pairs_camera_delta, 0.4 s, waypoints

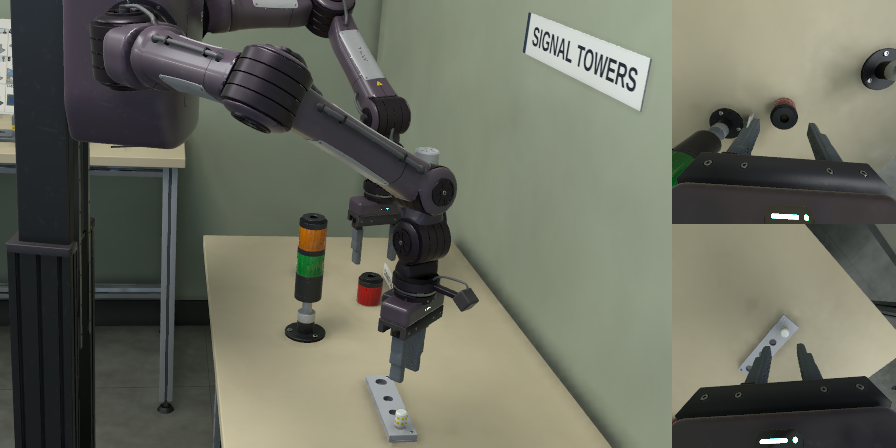R 104 216 1380, -9 94 34, -57 24 -79, 36. L 76 63 1827, -8 94 34, -90 8 -42, 68. Base. Camera 1538, 8 -94 -34

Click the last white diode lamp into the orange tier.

R: position x=+2 y=+15 z=+0 rotation rx=-0.1 ry=+0.1 rz=-0.3 | L: position x=+0 y=+0 z=+0 rotation rx=-0.1 ry=+0.0 rz=+0.0 | base forward=+0 left=+0 turn_left=+0.0
